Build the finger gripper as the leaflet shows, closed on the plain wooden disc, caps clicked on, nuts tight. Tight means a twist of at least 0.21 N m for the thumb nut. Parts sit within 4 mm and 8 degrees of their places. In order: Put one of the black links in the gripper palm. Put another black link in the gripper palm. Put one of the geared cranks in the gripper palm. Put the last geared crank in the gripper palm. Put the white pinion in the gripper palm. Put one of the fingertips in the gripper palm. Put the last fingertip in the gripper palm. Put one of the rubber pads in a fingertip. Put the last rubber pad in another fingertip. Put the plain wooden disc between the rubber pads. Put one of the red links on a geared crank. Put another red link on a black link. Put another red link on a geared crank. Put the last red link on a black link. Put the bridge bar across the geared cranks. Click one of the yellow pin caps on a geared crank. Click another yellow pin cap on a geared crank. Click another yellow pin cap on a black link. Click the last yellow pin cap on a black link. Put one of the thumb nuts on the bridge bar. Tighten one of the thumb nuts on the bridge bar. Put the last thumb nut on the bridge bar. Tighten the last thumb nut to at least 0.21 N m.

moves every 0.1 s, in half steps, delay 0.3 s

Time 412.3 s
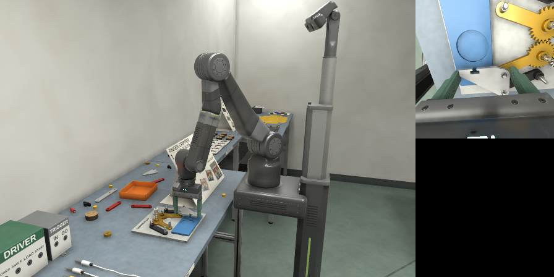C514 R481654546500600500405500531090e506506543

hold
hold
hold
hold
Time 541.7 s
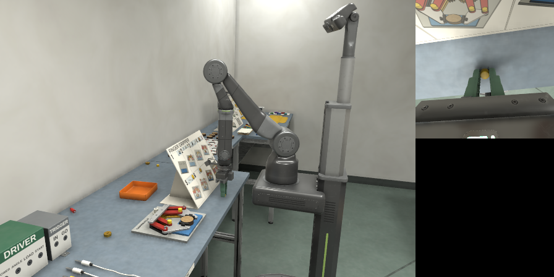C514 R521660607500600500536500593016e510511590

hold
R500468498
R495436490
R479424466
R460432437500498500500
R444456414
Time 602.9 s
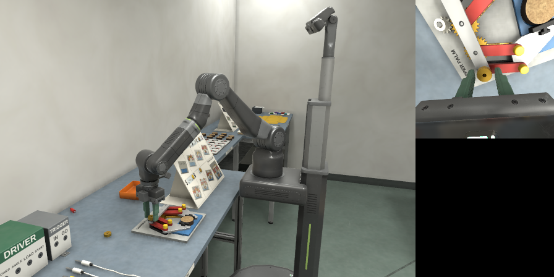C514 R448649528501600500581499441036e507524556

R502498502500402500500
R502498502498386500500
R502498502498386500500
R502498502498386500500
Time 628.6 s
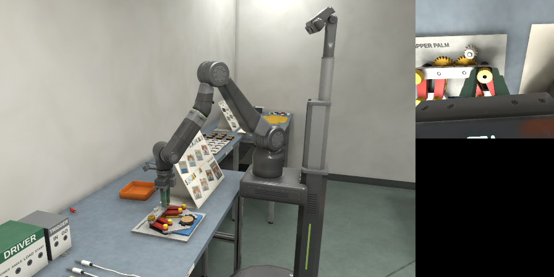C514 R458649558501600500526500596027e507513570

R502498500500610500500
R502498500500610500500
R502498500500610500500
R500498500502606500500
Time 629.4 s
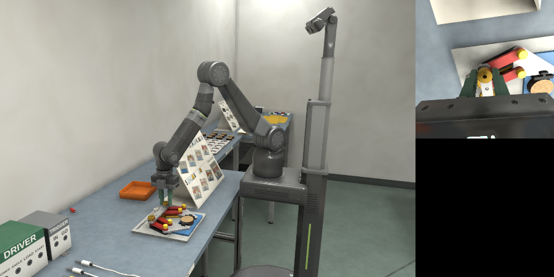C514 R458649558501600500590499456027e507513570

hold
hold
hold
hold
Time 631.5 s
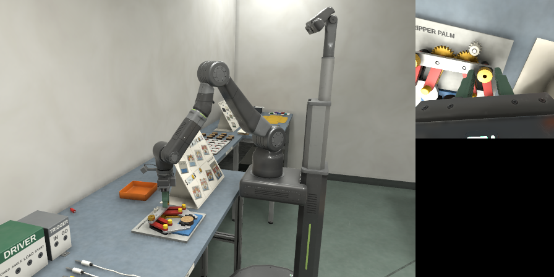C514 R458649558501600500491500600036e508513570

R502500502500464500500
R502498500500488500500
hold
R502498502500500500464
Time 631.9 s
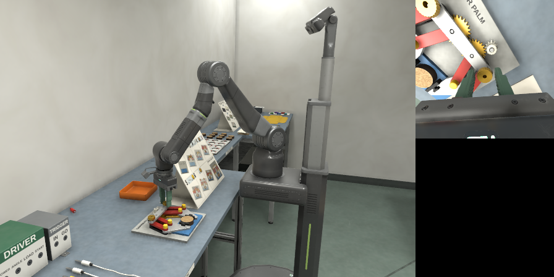C514 R458649558501600500431500572036e507513570

hold
hold
hold
hold
hold
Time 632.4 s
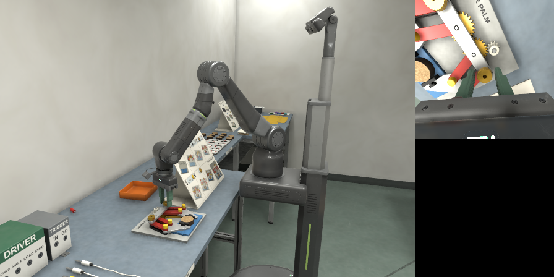C514 R458649558501600500427501568036e507513570

R502498502500508500500
R502498502500548500500
R502498502500588500500
R502498502500606500500
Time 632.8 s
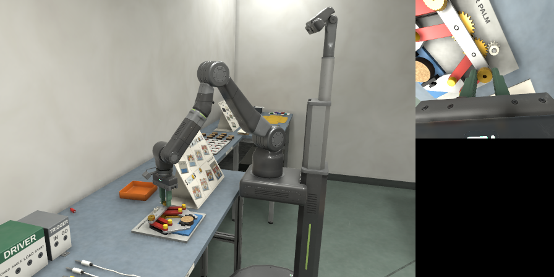C514 R458649558501600500427501569027e507513570

R502498502502610500500
R502498500502610500500
R502498500502608502500
R502498500502608502500
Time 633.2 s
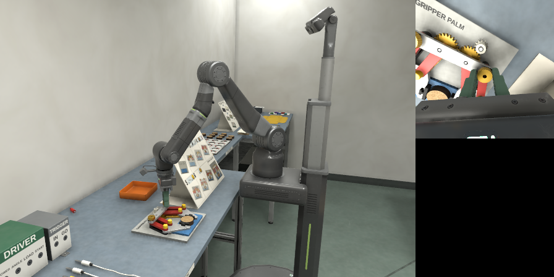C514 R458649558501600500474500597027e507513570

R502498500500610500500
R502498500500610500500
R502498500500610500500
R502498500500610500500
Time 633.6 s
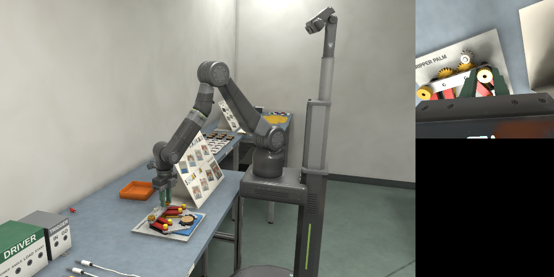C514 R458649558501600500562500578027e507513570

R502498500502610500500
R502498500502610500500
R500498500500606500500
R500498500500590500500
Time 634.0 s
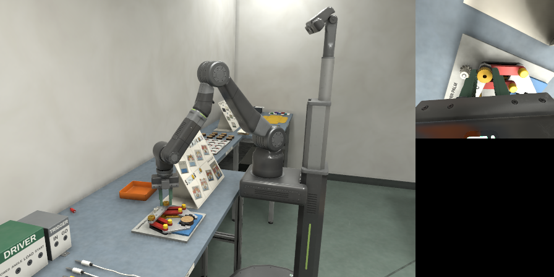C514 R458649558501600500599499516027e507513570

R500498500500568500510
R500498500500538502509
hold
hold
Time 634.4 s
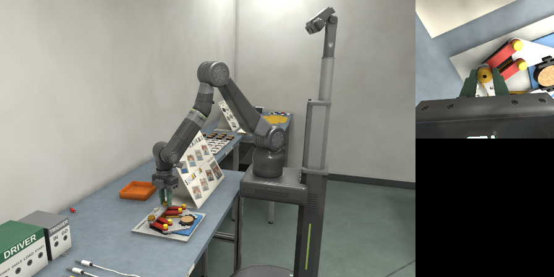C514 R458649558501600500578499438027e507513570

R502498502
hold
hold
hold
hold
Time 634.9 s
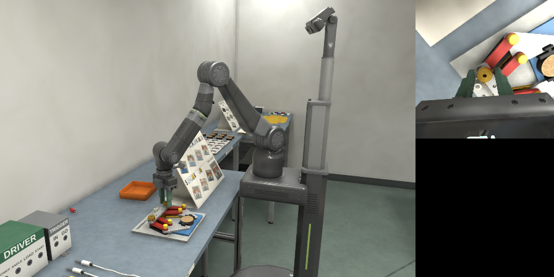C514 R458649558500600501571500430036e508513570

R502498502498454500500
R502498502498408500500
R502498500500392500500
R502498500500392500500
R502498502500392500500
R502498502500390500500
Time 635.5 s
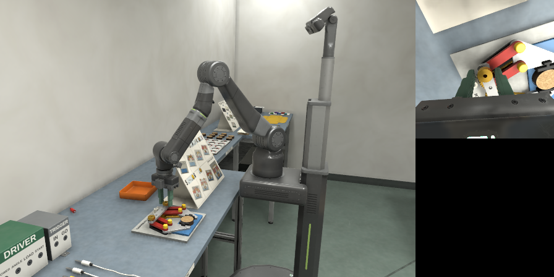C514 R458649558500600500591500458036e508513570

R502498500500390498500
R502500500498392498500
R502500502498392500500
R502498504500390500500
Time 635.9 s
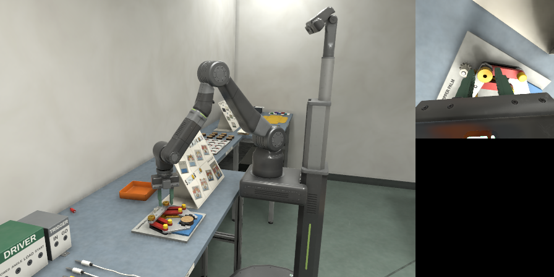C514 R458649558500600500592500539036e508513570

R502498502500390500500
R502498500498392500500
R502498500498392500500
R502498502500394500500
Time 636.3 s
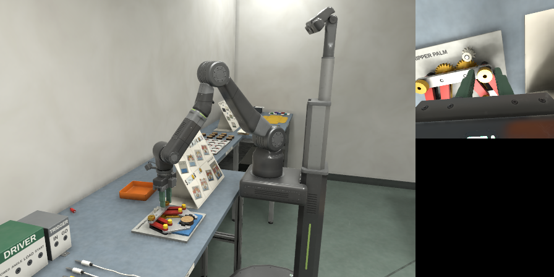C514 R458649558501600500533499594036e507513570

R502498502500410500500
R502498502500432500500
R502498502500464500500
hold
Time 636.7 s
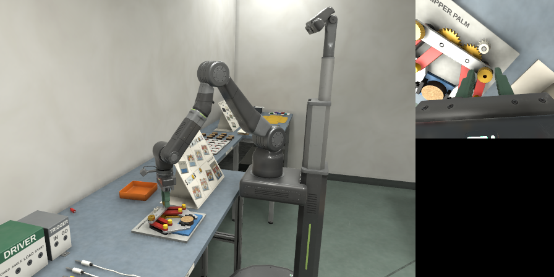C514 R458649558501600500454500589036e507513570

hold
R502498500500500500464
hold
R502500502
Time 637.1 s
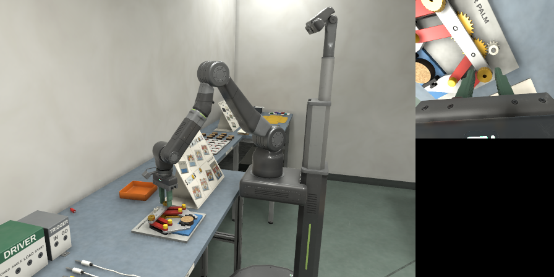C514 R458649558501600500428501570036e507513570

hold
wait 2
R502500502500508500500
R502500502500546500500
R502500502500588502500
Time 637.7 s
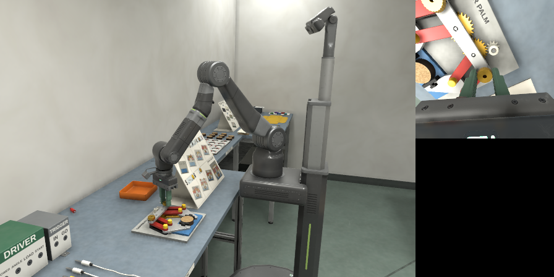C514 R458649558501600500428500570027e507513570

R502500502500606502500
R502500502500608500500
R502500502502608500500
R502500500502610500500
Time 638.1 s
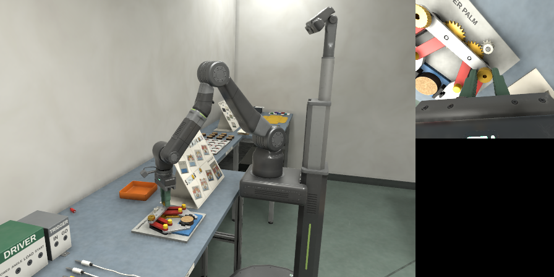C514 R458649558501600500456500590027e507513570

R502498500500610500500
R502498500500608500500
R502498500500608500500
R502498500502610500500
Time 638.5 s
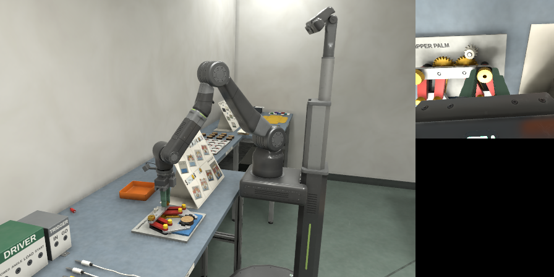C514 R458649558501600500537500593027e507513570

R502498500502610500500
R502498500500610500500
R502498500500610500500
R502498500500606500500
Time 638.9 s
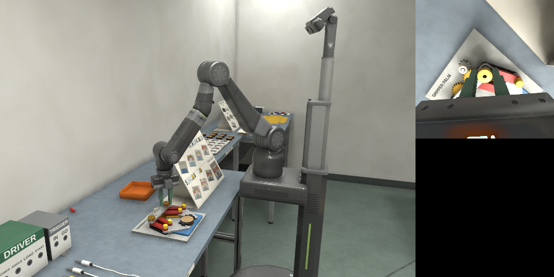C514 R458649558501600500593499536027e507513570

R500498500500588500500
R500498500500566500510
R500498500500538500509
hold
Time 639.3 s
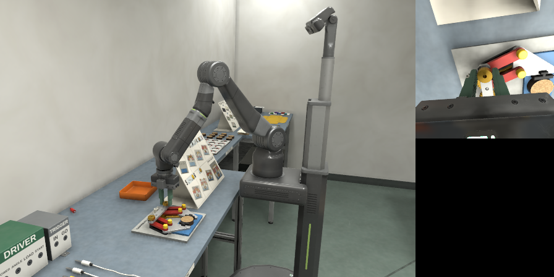C514 R458649558501600500590499455027e507513570

hold
hold
hold
hold
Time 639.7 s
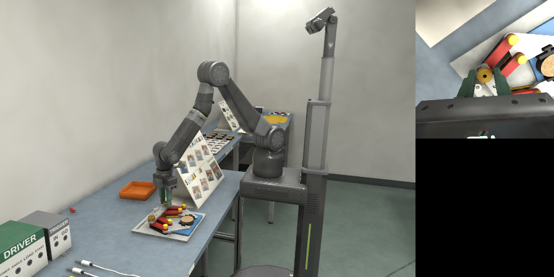C514 R458649558501600500571499429037e507513570

hold
R502498500500454502500
R502498500500408502500
R502498502500392500500
R502498502498390498500
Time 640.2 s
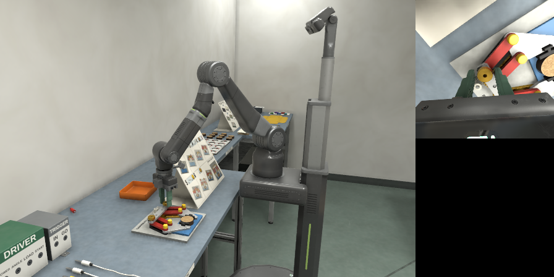C514 R458649558501600500574499433036e507513570

R502500502498390500500
R502500502500392500500
R502498500500392500500
R502498500498390500500
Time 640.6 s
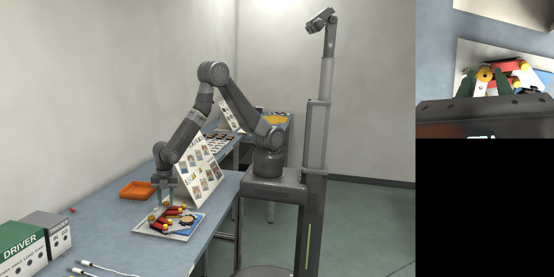C514 R458649558501600500600499509036e507513570

R502498502498390500500
R502498502500392500500
R502498502500392500500
R502498500500390500500
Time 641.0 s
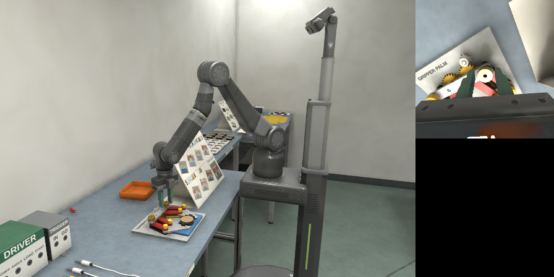C514 R458649558501600500560500580036e507513570

R502498502500390500500
R502498502500394500500
R502498502500412500500
R502498500498434500500
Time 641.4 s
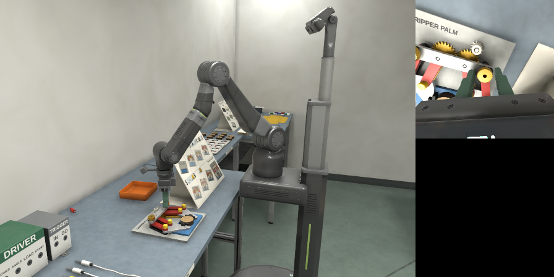C514 R458649558501600500492500600036e508513570

R502500500500462500500
R500500502500488500500
hold
R502498502500500500464
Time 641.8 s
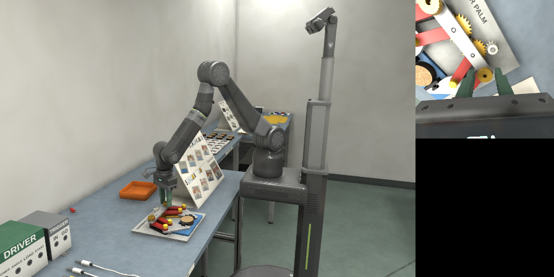C514 R458649558501600500432500573036e508513570

hold
hold
hold
hold
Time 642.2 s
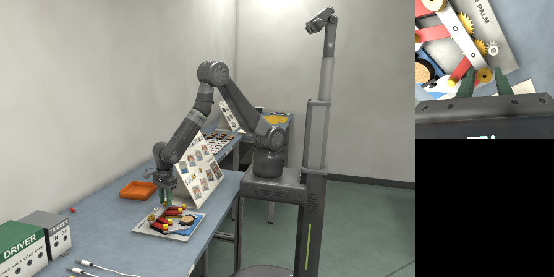C514 R458649558501600500428500569036e507513570

hold
R502498502500508500500
R502498502500548500500
R502498502500588500500
R502498502500606500500
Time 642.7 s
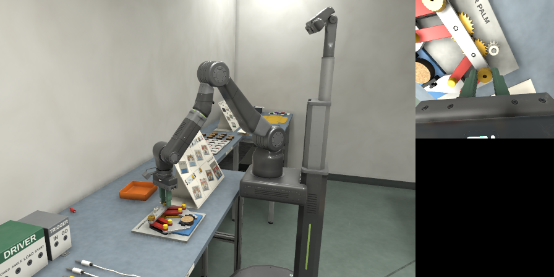C514 R458649558501600500428500570027e507513570

R502498502500608500500
R502498502502608500500
R502498500502610500500
R502498500502610500500
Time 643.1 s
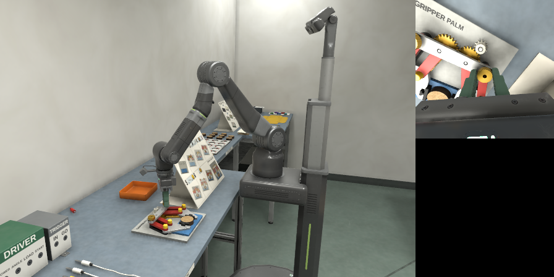C514 R458649558501600500485500599027e507513570

R502498500502608500500
R502498500502608500500
R502498500502610500500
R502498500500610500500
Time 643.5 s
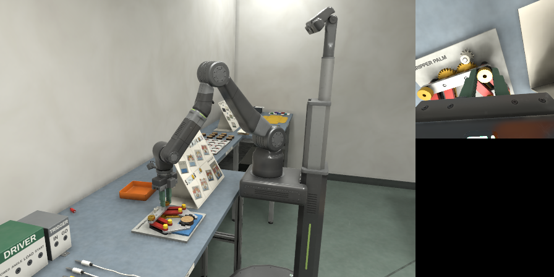C514 R458649558501600500563499577027e507513570

R502498500500608500500
R502498500500608500500
R500498500502606500500
R500498500502590500500
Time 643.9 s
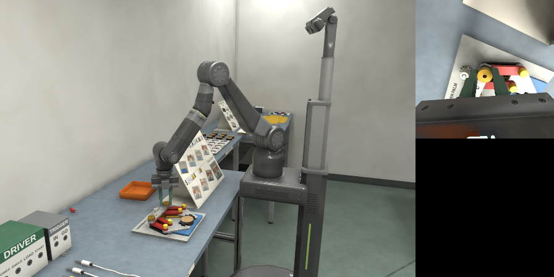C514 R458649558501600500600499505027e507513570

R500496500500568502510
R500496500500538502509
hold
hold
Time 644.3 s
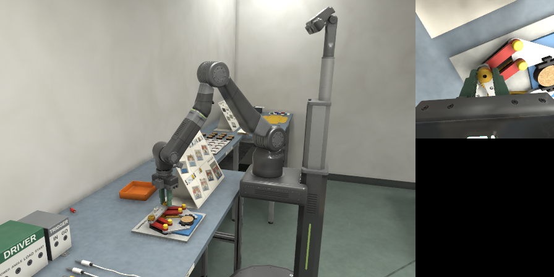C514 R458649558501600500578499438027e507513570

hold
hold
hold
hold
hold
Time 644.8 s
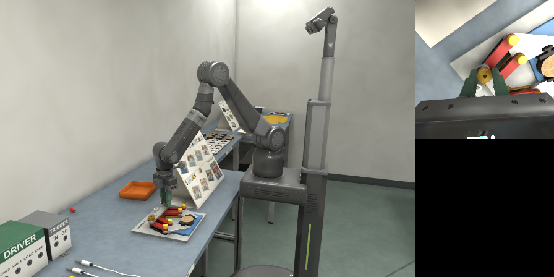C514 R458649558501600500571499429027e507513570

hold
R504500502498454500500
R504502502498408500500
R504500502500392500500
R502500500500392500500
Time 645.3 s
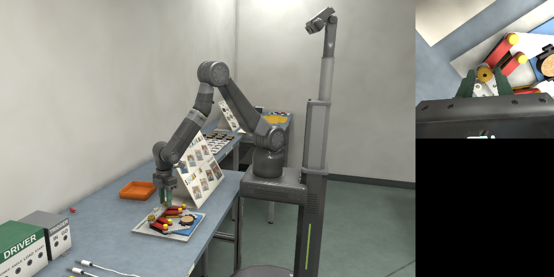C514 R458649558501600500571500430036e507513570

R502498500498392500500
R502498502498392500500
R502498502500392500500
R502498502500390500500
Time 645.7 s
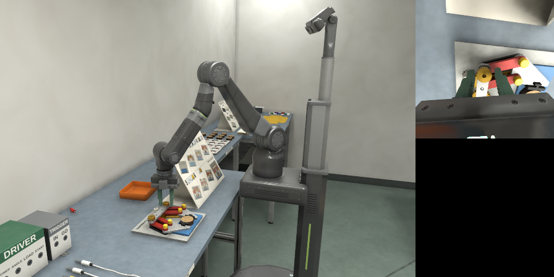C514 R458649558501600500599499488036e507513570

R502498502500390500500
R502498502498392500500
R502498500498392500500
R500498502500392500500
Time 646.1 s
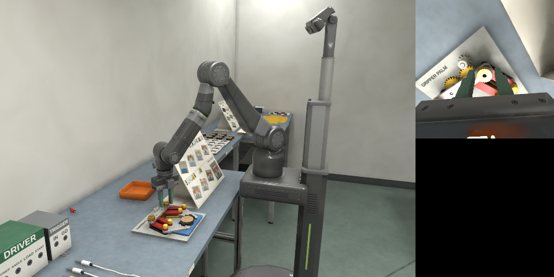C514 R458649558501600500569499572036e507513570

R500500502500392500500
R502500500500394500500
R502498500500410500500
R502498502500434500464
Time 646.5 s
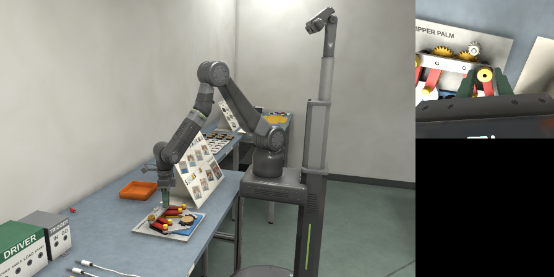C514 R458649558500600500493500600036e507513570

R502498502500464500500
hold
hold
hold
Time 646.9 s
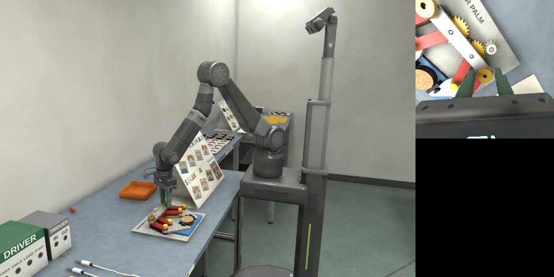C514 R458649558501600500433500574036e507513570

hold
R502498502500508500500
R502498502500546500500
R502498502500586500500
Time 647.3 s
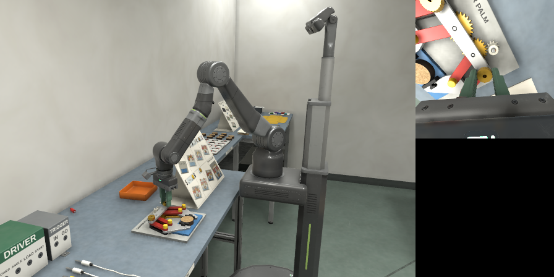C514 R458649558501600500429500570027e507513570

R502498502500604500500
R502498500500608500500
R502498500502610500500
R502498502502610500500
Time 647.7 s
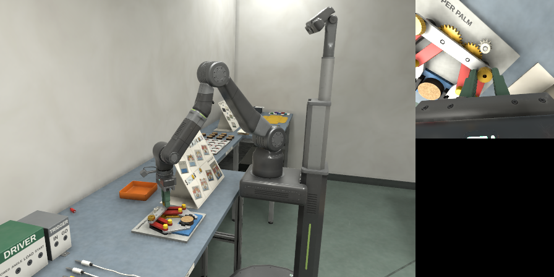C514 R458649558501600500457500590027e507513570

R502498502502608502500
R502498502502608502500
R502498502500608500500
R502498502500608500500
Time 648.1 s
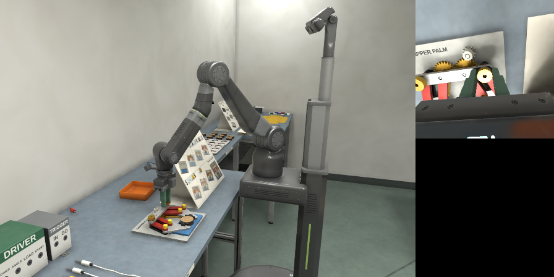C514 R458649558501600500547500588027e507513570

R502498502500610500500
R502498502502610500500
R502498502502608500500
R504498502500604500500
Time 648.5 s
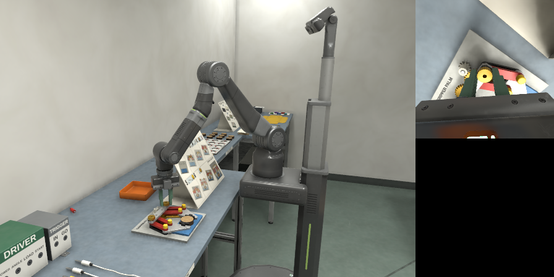C514 R458649558500600500597500526027e507513570

R504498502500590500500
R502498502500568500510
R502498502500536500509
R502498502500512500500
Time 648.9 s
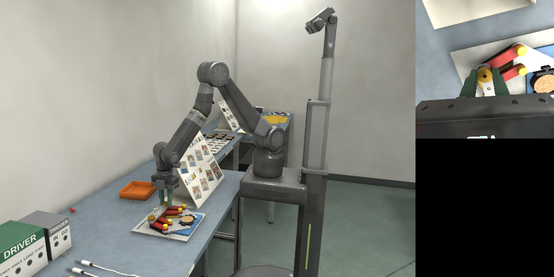C514 R458649558500600500586500448027e507513570

hold
hold
R502498500
hold
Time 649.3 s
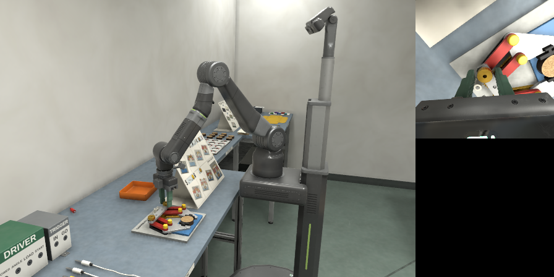C514 R458649558501600500571499429037e507513570

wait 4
R502498502500454500500
R502498502500406500500
R502498500500392500500
R502498500500392500500
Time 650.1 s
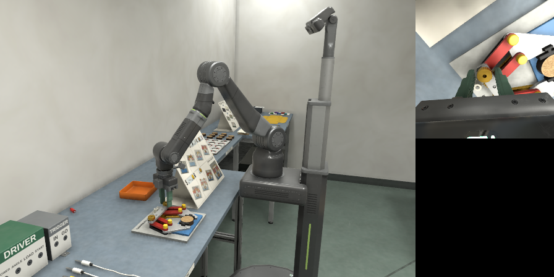C514 R458649558501600500574499433036e507513570

R502498502498390500500
R502498502498390500500
R502498502500390500500
R502500502500390500500
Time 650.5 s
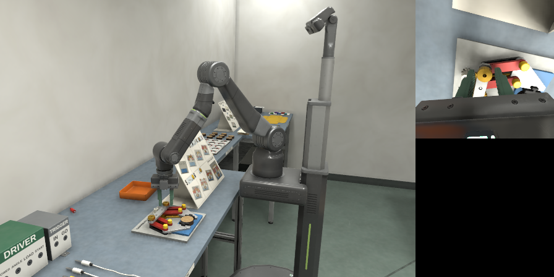C514 R458649558501600500600499509036e507513570

R502500502500390500500
R502498502500392500500
R502498500498392498500
R502498500498390498500
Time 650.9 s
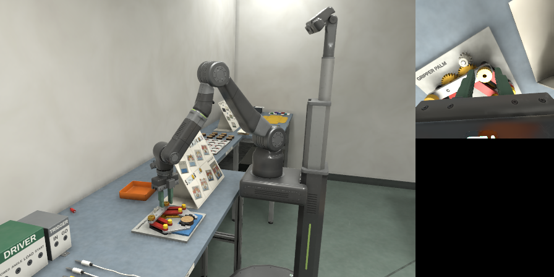C514 R458649558500600500560500580036e507513570

R502498502500390500500
R502498502500394502500
R502498502500410500500
R502498502500432500500
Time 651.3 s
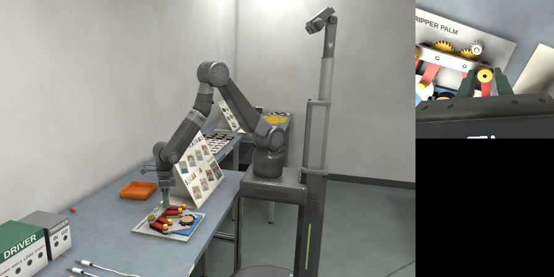C514 R458649558501600500481500598036e507513570

R502498500500462500500
hold
hold
R502500502500502500464
